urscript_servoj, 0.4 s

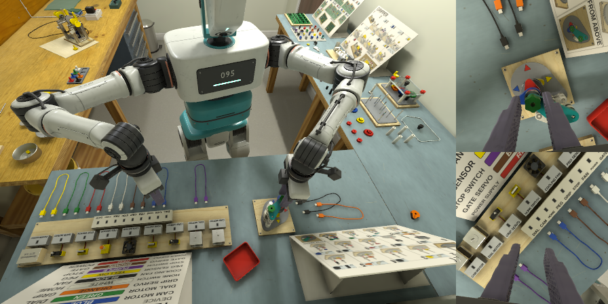R joints 106 69 -93 116 -80 98 120, 392 -321 195, 1 0 -100, -96 -29 0, 36. L joints 102 16 -103 77 103 -83 124, 520 65 140, 0 0 -100, 91 -42 0, 33. Torso joints 368. Base. Camera 709 -224 782, -54 23 -81, 36 93 2
servoj([1.8503, 1.2077, -1.6233, 2.0186, -1.3958, 1.7144, 2.0951]) # right
rq_move(183) # right
servoj([1.7744, 0.2855, -1.7973, 1.3462, 1.7959, -1.4526, 2.1581]) # left
rq_move(190) # left
set_torso([0.368])
set_base([0.000, 0.000, 0.0000])

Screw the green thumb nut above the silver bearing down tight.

servoj([1.8514, 1.2077, -1.6225, 2.0190, -1.3947, 1.7156, 2.0959]) # right
servoj([1.8004, 0.2781, -1.8360, 1.3443, 1.8289, -1.4301, 2.7823]) # left
rq_move(255) # left
set_base([0.000, 0.000, 0.0001])
